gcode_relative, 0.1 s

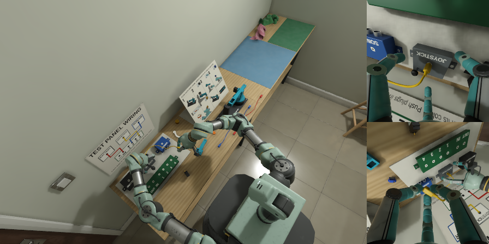R 547 -65 1014, 41 35 -85, 64 55 53, 16, tips 0 -21 147, 13 6 149, -12 6 149. L 712 118 885, 24 -25 -94, -63 70 -34, 109, tips 0 68 146, 52 -30 147, -52 -29 146. Base. Camera 142 212 2069, 41 -34 -85, -75 -65 -10

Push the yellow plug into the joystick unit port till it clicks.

T1 G91 G1 X0.0 Y0.0 Z0.0 A0.0 B0.0 C0.0 S1.1
T2 G91 G1 X-0.5 Y0.3 Z5.0 A0.0 B0.0 C0.0 S104.3
T2 M100 (thumb) 0.0 -1.0 -0.1
